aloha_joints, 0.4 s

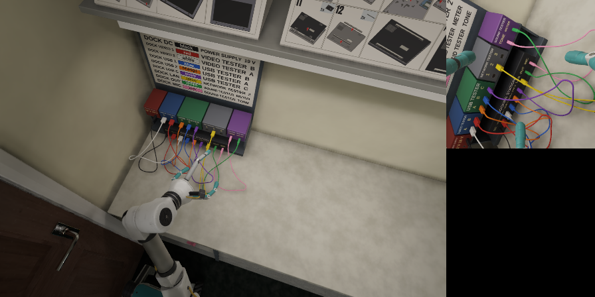R joints 21 7 -34 125 -19 -96 -144, 620 -130 250, 81 -11 -57, -57 8 -82, 130, tips 0 -72 200, 62 35 200, -62 35 200. Torso joints 471. Base. Camera 300 -313 1097, 44 15 -88, 34 -94 1
[0.363, 0.128, -0.590, 2.185, -0.324, -1.670, -2.520, 0.74, 0.000, -0.072, 0.200, 0.062, 0.035, 0.200, -0.062, 0.035, 0.200, 0.471, 0.000, 0.000, 0.000]

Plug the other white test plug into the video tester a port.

[0.361, 0.132, -0.588, 2.190, -0.323, -1.673, -2.521, 0.74, 0.000, -0.072, 0.200, 0.062, 0.035, 0.200, -0.062, 0.036, 0.200, 0.470, 0.000, 0.000, 0.000]
